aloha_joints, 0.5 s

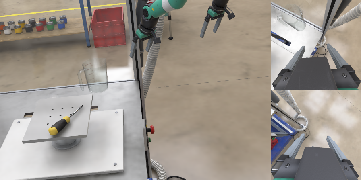R joints -1 -24 87 0 -39 1, 194 -198 973, 39 0 -92, 0 -100 0, 80. L joints 0 -21 85 0 -36 0, 238 200 984, 48 0 -88, 0 -100 0, 80. Torso joints 628. Base. Camera -966 1021 1609, 73 -47 -49, -58 -81 -10
[-0.002, -0.362, 1.486, -0.003, -0.624, 0.003, 1.00, -0.016, -0.427, 1.518, -0.009, -0.688, 0.023, 1.00, 0.628, 0.000, 0.000, 0.000]

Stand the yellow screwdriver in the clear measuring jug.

[0.000, -0.362, 1.486, 0.001, -0.623, -0.001, 1.00, -0.018, -0.426, 1.518, -0.012, -0.689, 0.027, 1.00, 0.628, 0.006, 0.006, -0.036]
